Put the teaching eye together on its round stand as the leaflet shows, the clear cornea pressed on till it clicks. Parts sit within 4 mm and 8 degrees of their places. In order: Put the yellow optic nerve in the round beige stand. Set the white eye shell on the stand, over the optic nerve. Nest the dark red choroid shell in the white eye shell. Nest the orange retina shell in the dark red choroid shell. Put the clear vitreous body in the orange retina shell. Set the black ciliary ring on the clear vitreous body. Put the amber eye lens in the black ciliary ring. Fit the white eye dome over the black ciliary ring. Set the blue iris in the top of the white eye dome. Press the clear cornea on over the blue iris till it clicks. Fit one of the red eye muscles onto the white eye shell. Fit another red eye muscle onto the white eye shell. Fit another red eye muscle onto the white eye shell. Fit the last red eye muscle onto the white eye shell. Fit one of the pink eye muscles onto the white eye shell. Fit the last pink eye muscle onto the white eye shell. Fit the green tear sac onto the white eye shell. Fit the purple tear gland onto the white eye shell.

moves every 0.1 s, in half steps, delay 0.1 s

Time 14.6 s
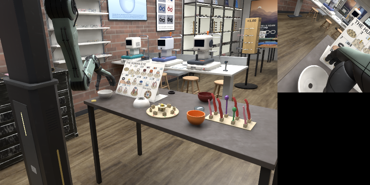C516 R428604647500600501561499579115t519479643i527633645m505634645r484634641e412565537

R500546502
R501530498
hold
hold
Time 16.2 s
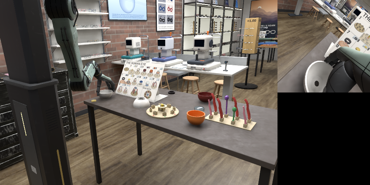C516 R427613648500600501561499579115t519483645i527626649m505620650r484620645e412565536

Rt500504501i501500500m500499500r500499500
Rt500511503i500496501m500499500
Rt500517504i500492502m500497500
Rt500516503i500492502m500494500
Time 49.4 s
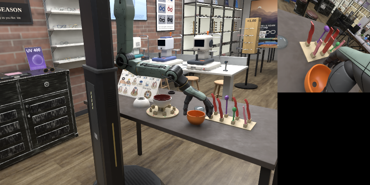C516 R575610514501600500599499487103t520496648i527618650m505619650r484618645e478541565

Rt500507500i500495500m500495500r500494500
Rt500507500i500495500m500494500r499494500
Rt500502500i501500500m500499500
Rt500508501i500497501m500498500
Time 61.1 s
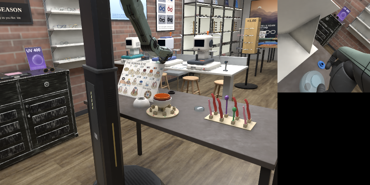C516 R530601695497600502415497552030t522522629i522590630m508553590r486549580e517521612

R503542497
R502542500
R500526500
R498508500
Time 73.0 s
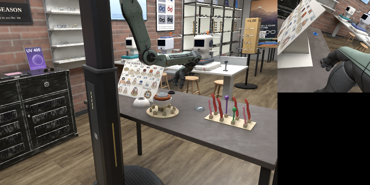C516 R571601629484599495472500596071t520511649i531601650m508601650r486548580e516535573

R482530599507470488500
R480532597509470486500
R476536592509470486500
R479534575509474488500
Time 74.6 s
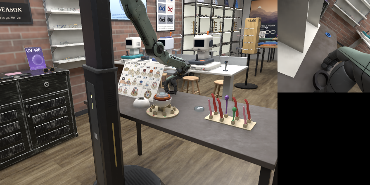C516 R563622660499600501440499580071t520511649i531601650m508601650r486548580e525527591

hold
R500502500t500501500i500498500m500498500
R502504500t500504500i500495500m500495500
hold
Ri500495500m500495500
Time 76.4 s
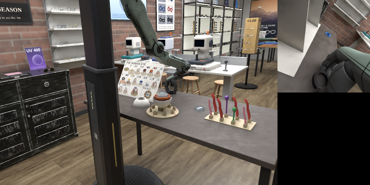C516 R564621660499600501440499580050t519517649i531586650m508587650r486548577e525527591

R498442500r500500497
R498460499r500501497
hold
R500500500r500501497
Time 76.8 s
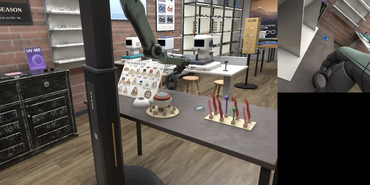C516 R564612660500600501440499580050t519518649i531586650m508587650r486549573e522530588

R500500502
R500498498r500501497
R501484477499504502500
R505468452497510503500
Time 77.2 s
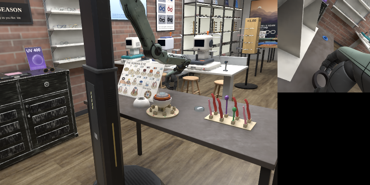C516 R564612660499600501440499580050t519518649i531586650m509587650r486550570e521530588

R514462429497518505500r500501498
R521464413497524507500
R523466406496528507500
R523470406496530507500
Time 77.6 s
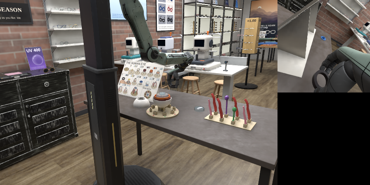C516 R567603643496600500453498588050t519518649i531586650m509587650r486551567e514536575

R519474405496530509500
R515476404496532509500
R510476401496532507500
R505476400496532507500
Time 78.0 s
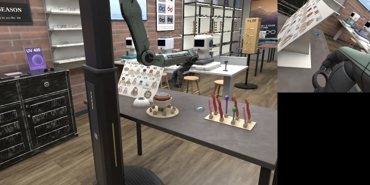C516 R571597622489599500476498597050t519518649i531586650m509587650r486551567e507539566

R499476400497534507500
R493478401497534507500
R485480401497532505500
R479480402497532505500
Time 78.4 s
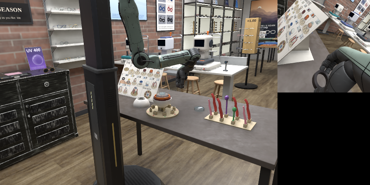C516 R570592600485599503502497600050t519518649i531585650m509587650r486551567e496540560

R469480404499534504500
R462480408499534502500
R453482412498534500500
R445484416496532499500
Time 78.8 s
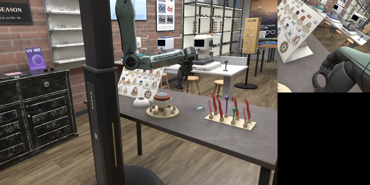C516 R563587580485599508528497596050t519518649i531585650m509587650r486551567e482541560

R438486426495530497500
R432488436495530495500
R428494449492528494500
R425498462489524490500
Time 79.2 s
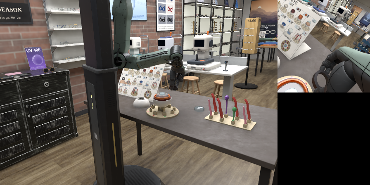C516 R551584565490599510547496588050t519518649i531585650m509587650r486551567e470540567

R428502474489520488500
R438510488489514490500
R456514498490508492500
R480510501
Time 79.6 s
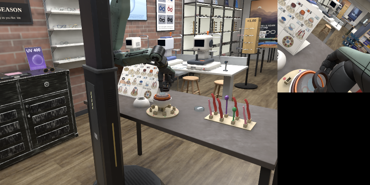C516 R535585559501600504561496579050t519518649i531585650m509587650r486551567e454533586

hold
hold
R501500498498500500500
R500500500
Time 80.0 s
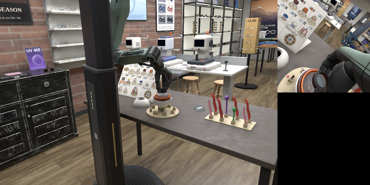C516 R534586559502600502561497579050t519518649i531585650m509587650r486551567e454532587

hold
hold
R500504498
R498510499
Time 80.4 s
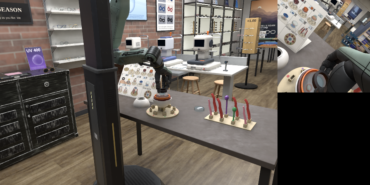C516 R534586559502600501561498579050t519518649i531585650m509587650r486551567e453532587

R498520499
R498522500
R500512500
R500504500
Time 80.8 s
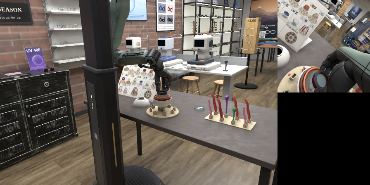C516 R533590559501600502561498579050t519518649i531585650m509587650r486551567e454532587

hold
hold
R500500502t501509499i499496499m500495499
R501498504t500501500i500499500m500499500
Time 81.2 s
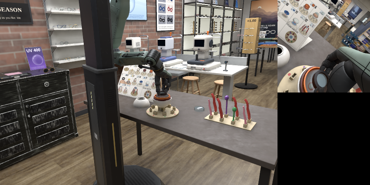C516 R533590559502600501561498579050t519517649i531585650m509587650r486551567e453532587

Rt500499500i500501500m500501500
hold
Ri500501500m500501500
Rt500499500i500501500m500501500
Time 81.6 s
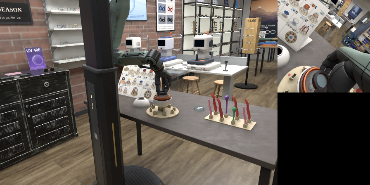C516 R533590559502600501561498579053t519516649i531587650m509588650r486551567e453532587

Rt500496500i500504500m500504500
R500498500t500493500i500510500m500510500r500498505
R502486500i500511500m500510500r500497507
R502472500t500498500i500508500r500497508
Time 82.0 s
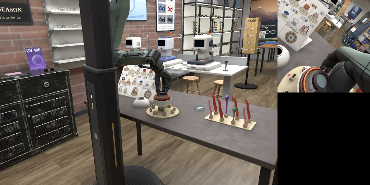C516 R534589559502600501561498579068t519510649i531596650m509598650r486549571e453532587

R500464500t500501500r500499507
R500466500t500503500r500500505
R500480500
R500494500r500500502
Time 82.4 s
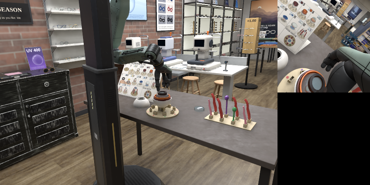C516 R534582559502600501561498579069t519512649i531599650m509600650r486548579e453532587

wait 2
Ri499502500m499499499
Rt500494501i497508501m498486495
Rt500485501i494516501m498464476
Rt501481500i493517500m500458455
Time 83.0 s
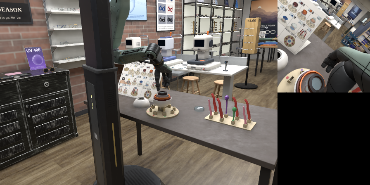C516 R533582559502600501561498579071t519505650i528609651m507581641r486548580e453532587

Rt501482498i493515498m501471453
Rt500490498i495509497
Rm501497488
Rm500500493
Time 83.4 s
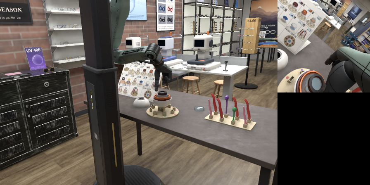C516 R533582559502600501561498579080t520488648i521622649m508552595r486548580e453532587

Rt500499500
R514486497502504501500t500504501i499496501
R535462492505510503500t500507501i499493500
R555446497505508505500t500510501i500491500
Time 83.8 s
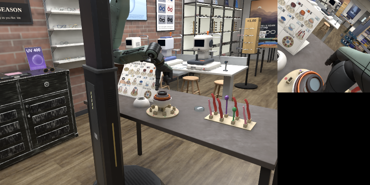C516 R537578559500600503564497577075t520490648i519617651m508553590r486548580e455534584

R567442515506502507500t500510500i500492499
R568442535506496507500i500492499
R558448556506490507500t500505499i500491500
R547454571505484505500t500504499i500490495
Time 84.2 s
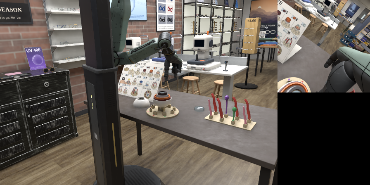C516 R551566566494600506562499578058t520502649i520605650m508553590r486548580e465539568

R534462582507480503500t500507500i501490489
R523468589506480501500t500508499i502490484
R510474594504478501500t500509494i501497492
R499476599504474501500t500510487i501497492
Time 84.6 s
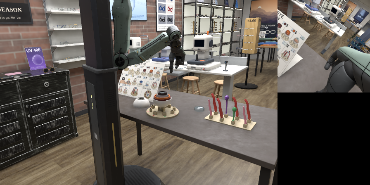C516 R556558586491599506549499587042t520511647i521592635m508553590r486548580e475540561

R487480602504474501500t501510483
R479484604505474503500t501509492i501496496m500500499
R468486602504474501500t500507502i501492497m500500497r500501497
R457488598504472501500t500500499i500501500m501500500r500501500
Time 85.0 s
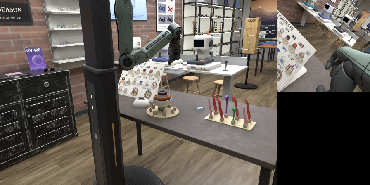C516 R552554608489599505531499595028t521523635i522587630m508553589r486548579e481541559

R448490594504472501500t501499493i499503500m500500501r500500501
R441494590502474501500i499504501
R433496583502474500500
R426498579504474499500
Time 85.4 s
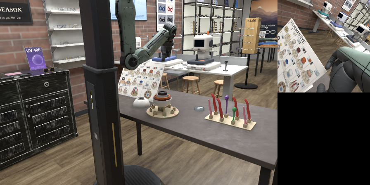C516 R539552628488599502510499599030t522523629i522590630m508553589r486548580e485541559

R421500574504474501500
R416504569502474501500
R410506562502474500500
R406506555504474499500
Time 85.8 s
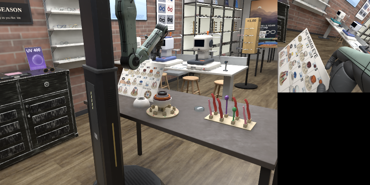C516 R520553644488599500490499600030t522522628i522590630m508553590r486548580e486541560

R402508548504476501500
R399510540502476501500
R397512532502476500500
R395514527502476500500
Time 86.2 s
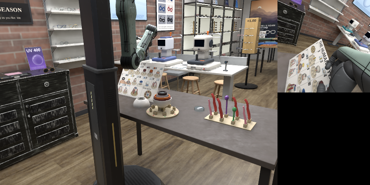C516 R498555653490599498472499596030t522522628i522590630m508553590r486548580e485541559

R393518519502476501500
R392518511504476501500
R394522502504478499500
R397526498502478500500
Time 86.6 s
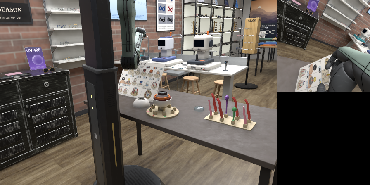C516 R477558656491600498457498590030t522522628i522590630m508553590r486548580e485541558

R397530491502478500500
R398532485502478500500
R400536476504480499500
R401538472504480501500
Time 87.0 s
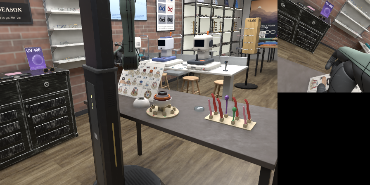C516 R454564654494600497443499582030t522522628i522590630m508553590r486548580e485541555

R403542465502480501500
R411548461502480500500
R416554458504482499500
R420558455504484499500
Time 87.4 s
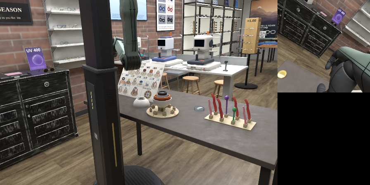C516 R431575645496600499431498572030t522522628i522590630m508553590r486548580e489541551

R425566452502484500500
R433574450502486500500
R442582454504488501500
R452590460504490501500
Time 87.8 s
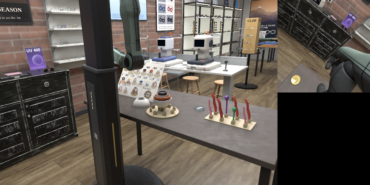C516 R417588636498600500424498565030t522522628i522590630m508553590r486548580e491540550

R465598465502492500500
R477600472
R488586482
R496568491
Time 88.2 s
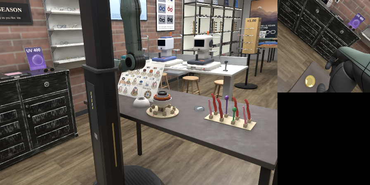C516 R409611630499600501421498562030t522522628i522590630m508553590r486548580e493540551

R501540496
hold
hold
hold
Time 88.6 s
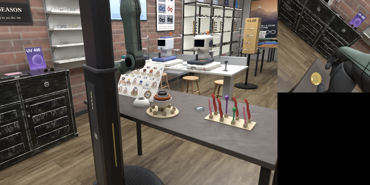C516 R410616629498600501421498562030t522522628i522590630m508553590r486548580e493540551

R492520502
R486540501
R490544500
R498538500
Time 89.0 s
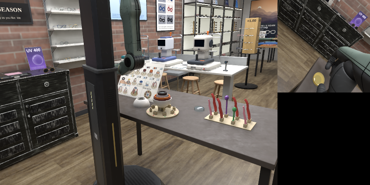C516 R408622629498600501421498562030t522522628i522590630m508553590r486548580e491541553

R500522502
hold
hold
R501502498t500502500i500498500
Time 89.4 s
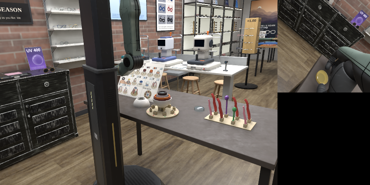C516 R408626630498600502421498562030t522522628i522590630m508553590r486548580e490541554

Rt500505500i500495500
R500502498
R500500498t500504500i500495500
Rt500503500i500495500
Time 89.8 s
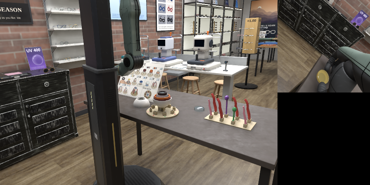C516 R408626629498600501421498562022t522527628i522585630m508553590r486548580e490541554

Rt500503500i500495500
Rt500503500i500495500
Rt500499500i500499500
Rt501502499i501497498m500500498r500500498
Rm500500496r500500496
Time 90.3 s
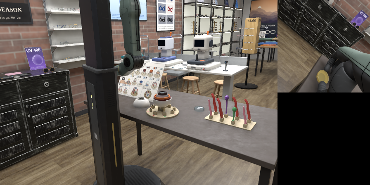C516 R408626629498600502421498562019t522528628i523581630m508553589r486548580e490541554

Rt501504499i501496499
R500500500t500503499m500500496r500500496
R500494500i500495499m500500496
R500484500t500504498r500501497
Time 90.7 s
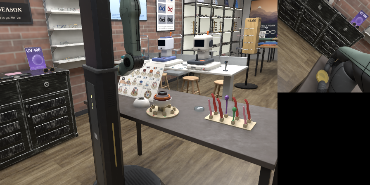C516 R408626629498600502421498562018t523530629i523581631m508553584r486548575e490541554

R500460500t500505498i501493497m501500496r500501497
R500442500
R500458498t500506498i502491497m500500496r500501497
hold
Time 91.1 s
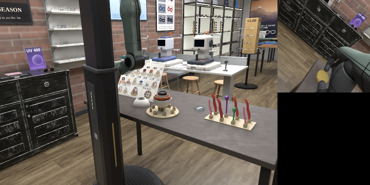C516 R408616629498600502421497562018t523530629i523581631m508553579r486550571e492540552

R500500500m500501497r500501497
hold
hold
hold
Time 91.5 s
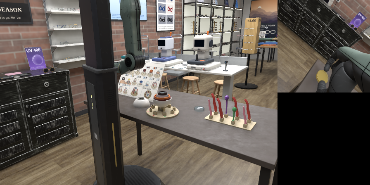C516 R408616629498600502421498562018t523530629i524581631m508554576r486551568e492541552

R517478510500504500500i501492497r500501499
R537454524500508500500
R554444537500510500500
R568442544500510500500
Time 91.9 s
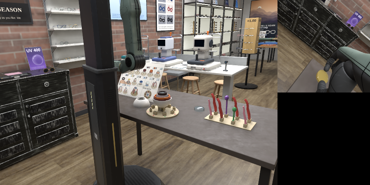C516 R415608634498600502424497565018t523530629i523581631m508554576r486552567e493540549

R573442549500510500500
R573442551500512498500
R572442553500514498500
R572442553501516498500
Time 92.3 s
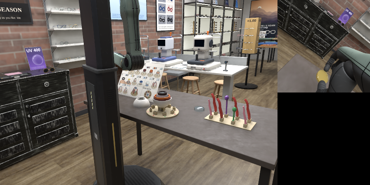C516 R431594645497600502431497572018t523530629i523581631m508554576r486552567e491540547

R572442553501516498500
R573440551500516498500
R573440549500516498500
R569442548500514498500
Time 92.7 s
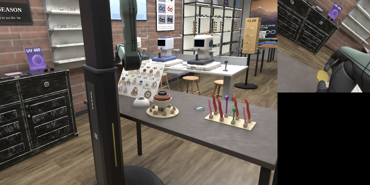C516 R445583655497600503439496579018t523530629i523581631m508554576r486552567e488540549

R557452540499510496500
R542464529499506496500
R522480515
hold
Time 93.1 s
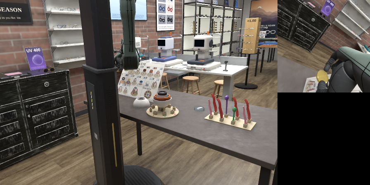C516 R456573663498600502444497583018t523530629i523581631m508554576r486552567e485541557

hold
hold
hold
B497500497
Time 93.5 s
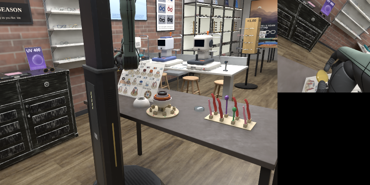C516 R456573663499600502444498583018t523530629i523581631m508554576r486552567e485541557

B492500492
B486500487
B480500482
B474501476
